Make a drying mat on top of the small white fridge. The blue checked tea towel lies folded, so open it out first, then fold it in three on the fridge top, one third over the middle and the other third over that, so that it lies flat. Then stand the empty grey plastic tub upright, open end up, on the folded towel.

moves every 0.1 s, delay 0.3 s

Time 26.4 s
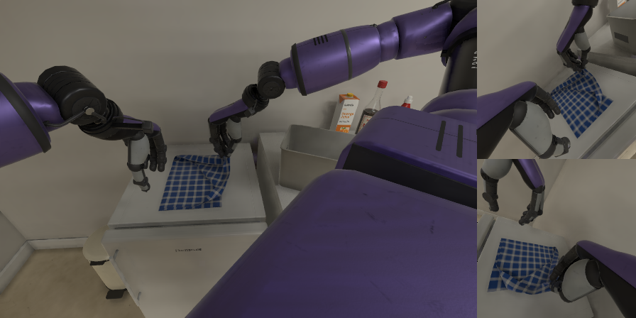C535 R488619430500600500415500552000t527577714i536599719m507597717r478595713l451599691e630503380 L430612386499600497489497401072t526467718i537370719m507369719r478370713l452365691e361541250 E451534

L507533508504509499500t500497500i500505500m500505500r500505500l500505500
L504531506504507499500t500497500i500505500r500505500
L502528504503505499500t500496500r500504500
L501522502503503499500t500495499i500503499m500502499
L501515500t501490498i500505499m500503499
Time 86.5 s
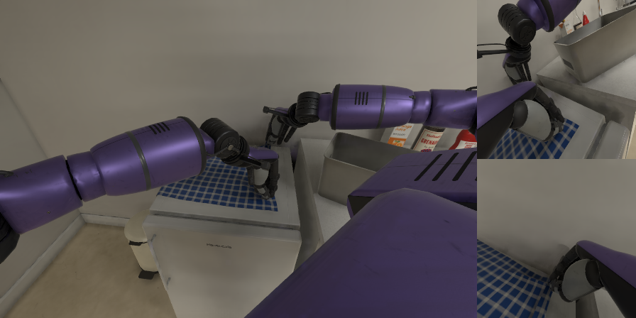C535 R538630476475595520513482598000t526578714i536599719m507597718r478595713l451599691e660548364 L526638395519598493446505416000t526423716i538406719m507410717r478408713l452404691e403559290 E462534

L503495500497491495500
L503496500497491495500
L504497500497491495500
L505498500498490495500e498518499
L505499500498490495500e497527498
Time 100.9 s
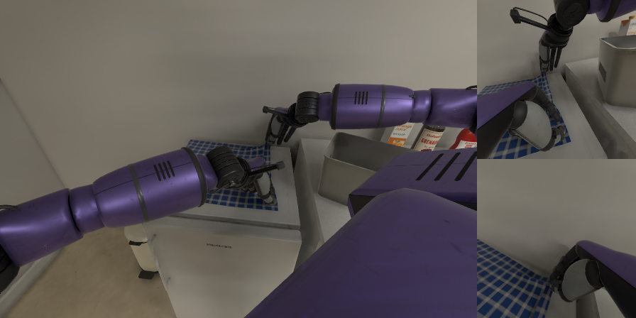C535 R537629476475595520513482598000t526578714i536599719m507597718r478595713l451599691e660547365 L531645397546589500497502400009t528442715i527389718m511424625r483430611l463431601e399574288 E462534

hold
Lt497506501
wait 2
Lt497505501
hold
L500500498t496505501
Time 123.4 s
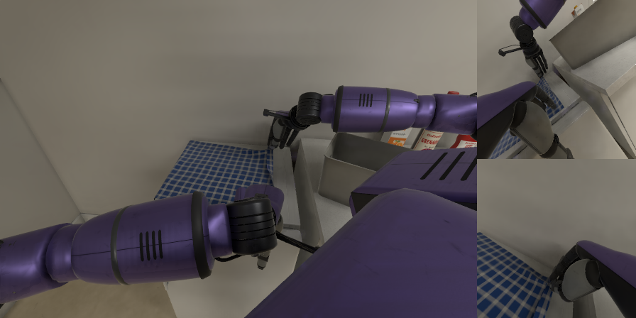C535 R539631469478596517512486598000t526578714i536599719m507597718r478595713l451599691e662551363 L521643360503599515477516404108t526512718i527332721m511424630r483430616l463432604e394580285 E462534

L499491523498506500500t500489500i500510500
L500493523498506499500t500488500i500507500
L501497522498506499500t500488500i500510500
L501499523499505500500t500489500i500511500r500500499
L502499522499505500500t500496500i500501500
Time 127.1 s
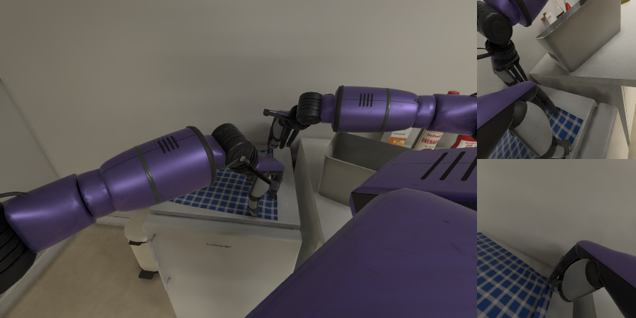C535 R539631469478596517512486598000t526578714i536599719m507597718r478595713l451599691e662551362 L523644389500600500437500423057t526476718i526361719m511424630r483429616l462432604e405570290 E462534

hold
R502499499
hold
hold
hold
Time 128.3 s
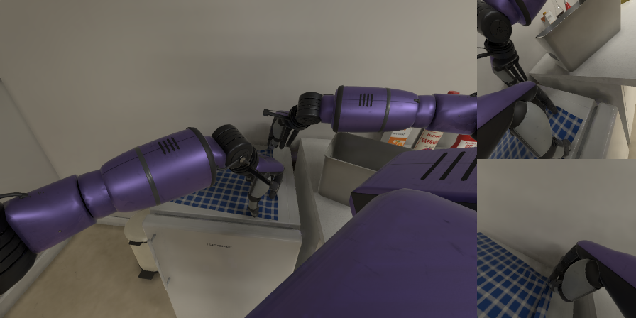C535 R539631468478596517513486598000t526578714i536599719m507597718r478595713l451599691e662551363 L523644389500600500437500423056t526475717i526362719m511424630r483429616l462432604e405570290 E462534

Lt501500500i501501500
Lt501494500i501506500m500500498r500500498l501500498
L501502498t501489499i501511499m500501494r500500495l501499495
Lt501487499i501514499r500500495
Lt501489499i501511499m500500494r500500495l501499496
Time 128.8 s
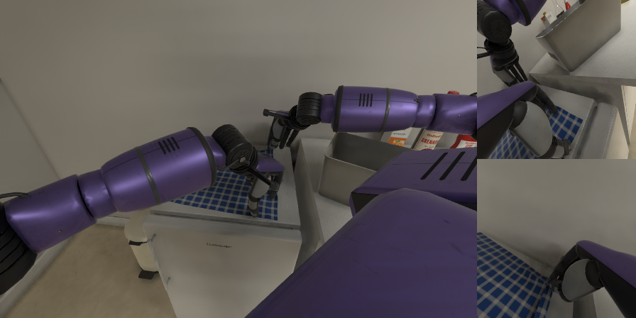C535 R539631468478596517512486598000t526578714i536599719m507597718r478595713l451599691e662551363 L523644389500600500437500422055t526474717i526362719m511424629r483429615l462431604e405570290 E462534

L500502499t500494500i500506500m500500494r500499495l501499496
L500503498t500498500i500503500r500500496
Lt500502500i500500501m500500501r500500501l501500500
Lt500507501i500496501m500500508r500500504l501502504
Lt500509501i500493501m500499510r500500507l501503505
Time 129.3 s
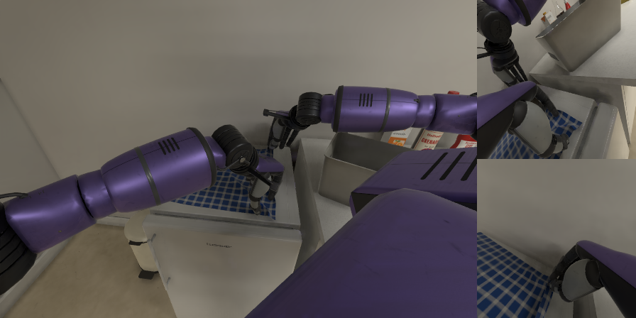C535 R539631468478596517512486598000t526578714i536599719m507597718r478595713l451599691e662551363 L523644389500600500437500423035t527460717i527374719m511424620r483429607l463430596e405570290 E462534

L500503499t499508501m500500504r499499505l500502505
L500503499t499507501i499494500m500499503r500500504
Lt500506500r500500502l500499502
Li500495500l500499502
L500502499t500504500
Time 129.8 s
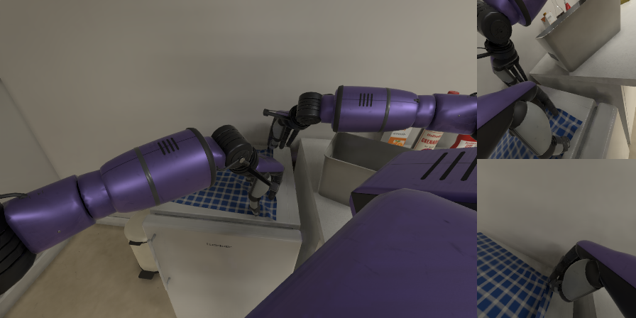C535 R539631469478596517512486598000t526578714i536599719m507597718r478595713l451599691e662551363 L523644389500600500437500423046t526468718i526368719m511424628r483429614l463433603e405570290 E462534

hold
Lt500499500i500498500l501500500
Lt501489500i501508500m500500498r500500498l501500498
L500503498t501479498i501517498m500501494r500500495l501499495
Lt502471495i502527495r500500495
Lt502477496i502523496m500500494r500500495l501499496
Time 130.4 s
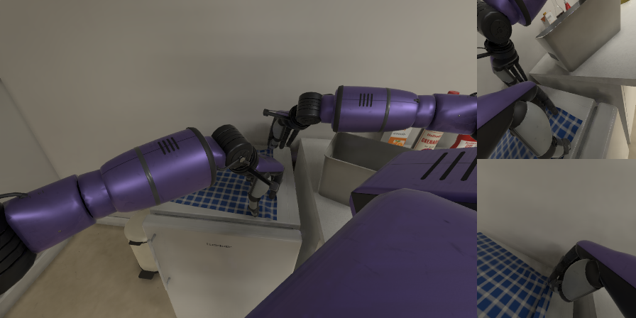C535 R539631468478596517512486598000t526578714i536599719m507597718r478595713l451599691e662551363 L523644389500600500437500423051t526472717i526365719m511424630r483430615l463432604e405570290 E462534

Lt500491499i501511499m500500494r500499495l501499496
Lt499502502i500503501m500500495r500499495l501499496
L501502498t499505502i499501501m500500495r499499495l500499496
Lt500504502i500500501m500500495r499499495l500499496
L500503498t500504502i500499501m500499495r499499495l500499496
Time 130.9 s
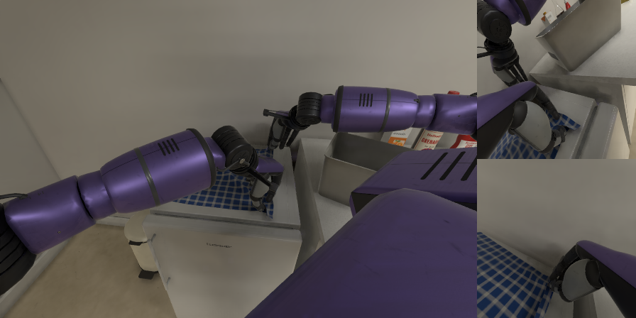C535 R539631468478596517512486598000t526578714i536599719m507597718r478595713l451599691e662551363 L523645389500600500437501422009t528441713i528387717m511424620r483429608l463430597e405571290 E462534

Lt500504502i500498501m500499498r500499497
Lt499508502i499495501m500500503r500500503l501501502
L500503498t499515502i499490501m500500508r500501507l501502507
Lt500518501i500488501m500500515r500501514l502505508
Lt500516501i500490501l501502509
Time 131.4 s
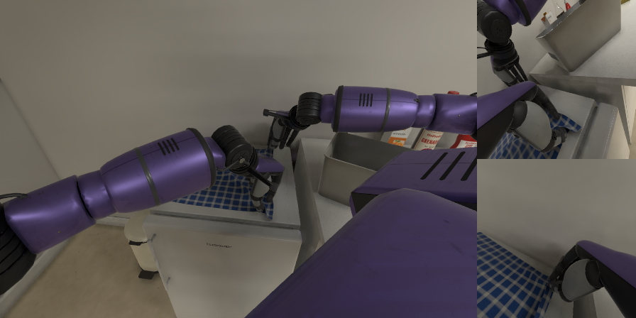C535 R539631468478596517512486598000t526578714i536599719m507597718r478595713l451599691e662551363 L523644389500600501437501422014t527445716i527386718m511423613r483428601l462428591e405570290 E462534

L500503499t501512501i500492501m499500508r500499505l500500506
Lt500509501r500500502l500500502
Li499495500l500500501
L500503498t501502500i499498500
L500502498
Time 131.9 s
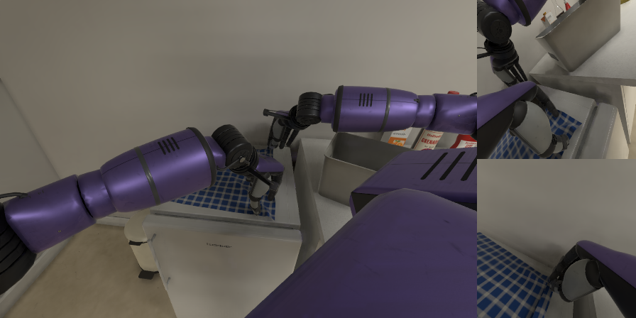C535 R539631469478596517512486598000t526578714i536599719m507597718r478595713l451599691e662551363 L523644389500600500437500423039t526464718i527373720m511424630r483429615l463432604e405570290 E462534

Lt501493500i500503500m500500499r500500499
L500503499t500488499i500509499m500500495r500499495l500499496
Lt501484498i501514498m500501494r500500495l501499495
Li501510498m500500494r500500495l501499496
Lt500495499i500505499m500500496r500500496l501499497
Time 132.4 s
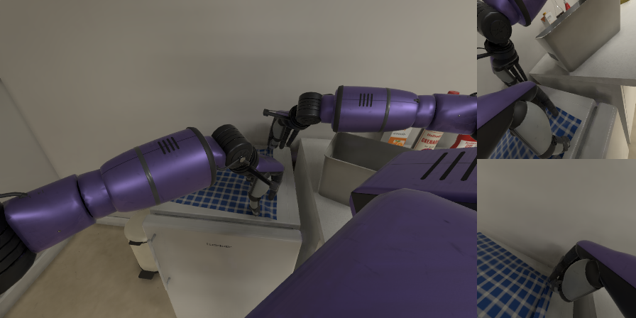C535 R539631468478596517512486598000t526578714i536599719m507597718r478595713l451599691e662551363 L523644389500600500437500423039t527464718i527372719m511424629r483430615l463432604e405570290 E462534

Lt500502501i500500501m500499500r499500499l501500500
Lt499505501i499498501m500500504r500500504l500501503
Lt499507502i499497501m500498506r500499506l500502505
Lt500504501m500499506r500500505l500501505
Lt500499500i500502500m500500503r500500501l500500501
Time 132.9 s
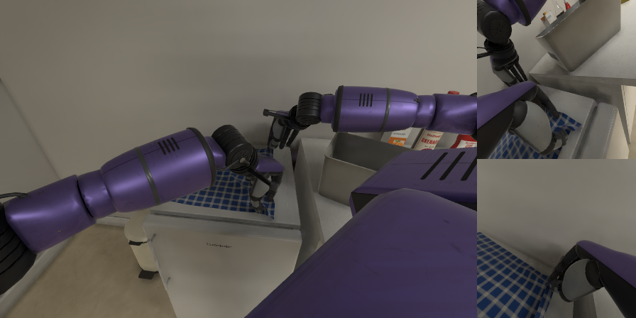C535 R539631468478596517512486598000t526578714i536599719m507597718r478595713l451599691e662551363 L523644389500600500437500423023t527452716i527381718m511424623r483430609l463431599e405570290 E462534

Lt501494499i501506499m500500496r500500495l500499496
Lt501492499i501508499m500501494l501499495
L500503498t501491498i501511498m500500494r500500495l501499496
Lt501486497i501516497m500500494r500499495l501499496
Lt501486497i502516496m500500495r500499495l501499496
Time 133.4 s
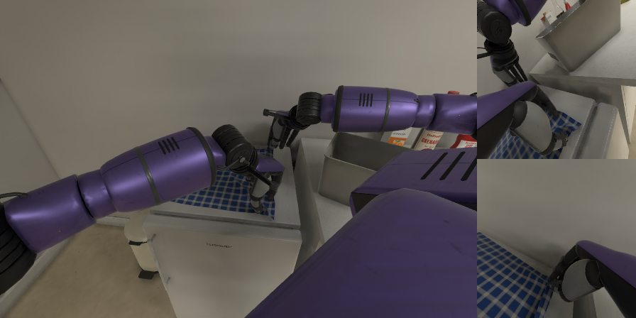C535 R539631468478596517512486598000t526578714i536599719m507597718r478595713l451599691e662551363 L523644389500600500437500423023t527451716i527381719m511424625r483429611l463431601e405570290 E462534

Lt501489498i502514497m500500495r499499495l501499496
Ri500484495 L500502497t500498500i501508498m500500495r499499495l500499496
L501502497t499504502i500503500m500500495r499499495l500499496
Rr500499500l501499500 L500503497t499507503i500501501m500499496r500499496l500499497
Rt504518493m500496499 Lt499506502i499498501m500498497r500498497l500498498
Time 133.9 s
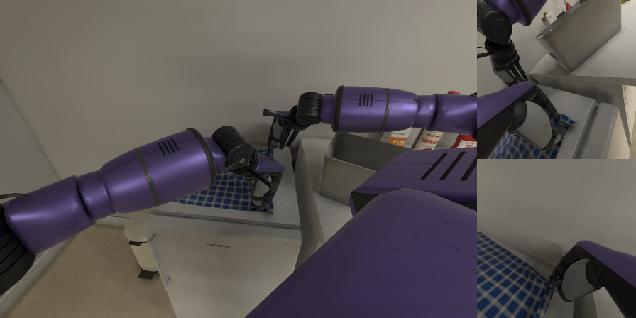C535 R539631468478596516512486598000t526578714i536598719m507597718r478595713l451599691e662551363 L523645389501600501437501422000t528434713i528392717m511424616r483428604l463429594e405571290 E462534

Rl500499500 L500503498t499505502i499497501m500498499r499497499
Ri498485495 Li499497501m500499503r499499502l501500502
Ri498485494r500499500l500499500 Lt499505502m500501506r500500504l501502504
Rt504519492m501496498 Lt499506502i499497502m499501507r500501506l501503505
Ri499485494l500499500 Lm499501507r500501506l501502505
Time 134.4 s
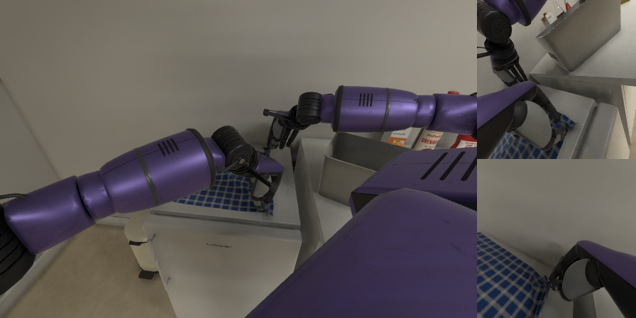C535 R539631468478596517512486598000t525582713i537597719m507595717r478594713l452598691e662551363 L523645389501600500437501423005t527439715i527393717m512422611r482426599l462427590e405570290 E462534

Rm500495498 Lm500500506r500501505l501501505
Lt500503501i500498501m500500505r500501504l501501504
Lm500500504r500501503l501501503
Lm499500504r500501503
Ll500500502
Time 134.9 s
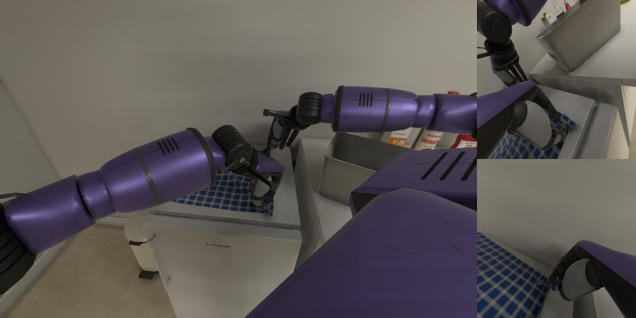C535 R539631468478596517512486598000t525582714i537596719m507595717r478593713l452596691e662551363 L523644389501600500437501423007t527441717i527392719m511424621r483428608l463430598e405570290 E462534

Lm500500502r500500502
L500503498t499506501i499496501m500500503r500500502l500500502
Lt499509501i498494501m500499504r500500503l501500503
Li499493501r500501503
Lt500508500i499493500
